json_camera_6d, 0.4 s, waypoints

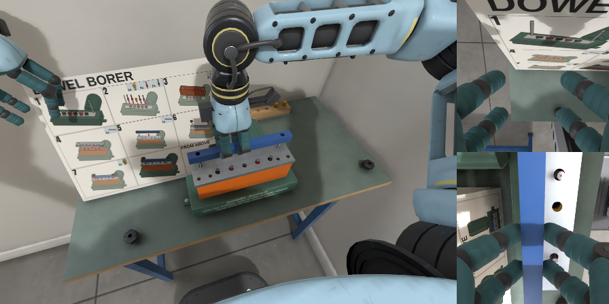R 3 -11 422, 0 62 79, 29 75 -59, 12, tips 19 -14 130, 19 14 131, -19 14 130, -19 -14 130. L -362 -82 368, 0 62 79, 96 -23 18, 45, tips 19 30 131, 19 -30 131, -19 -30 131, -19 30 131. Base. Head -17 52. Camera 1295, 0 -61 -79
{"right": {"position": [0.003, -0.011, 0.422], "rotation": [0.958, -0.227, 0.176, 0.287, 0.754, -0.591], "gripper": 0.012, "thumb": [0.019, -0.014, 0.130], "index": [0.019, 0.014, 0.131], "middle": [-0.019, 0.014, 0.130], "ring": [-0.019, -0.014, 0.130]}, "left": {"position": [-0.362, -0.082, 0.368], "rotation": [-0.292, -0.754, 0.589, 0.957, -0.230, 0.180], "gripper": 0.045, "thumb": [0.019, 0.030, 0.131], "index": [0.019, -0.030, 0.131], "middle": [-0.019, -0.030, 0.131], "ring": [-0.019, 0.030, 0.131]}, "base": [0.000, 0.000, 0.000], "head": [-0.295, 0.906]}

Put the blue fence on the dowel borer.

{"right": {"position": [0.003, -0.004, 0.431], "rotation": [0.959, -0.222, 0.177, 0.284, 0.754, -0.593], "gripper": 0.000, "thumb": [0.019, 0.000, 0.124], "index": [0.019, -0.009, 0.120], "middle": [-0.019, -0.008, 0.120], "ring": [-0.019, 0.007, 0.120]}, "left": {"position": [-0.362, -0.082, 0.368], "rotation": [-0.292, -0.754, 0.588, 0.957, -0.230, 0.180], "gripper": 0.045, "thumb": [0.019, 0.030, 0.130], "index": [0.019, -0.031, 0.131], "middle": [-0.019, -0.031, 0.131], "ring": [-0.019, 0.031, 0.131]}, "base": [0.000, 0.000, 0.001], "head": [-0.293, 0.907]}
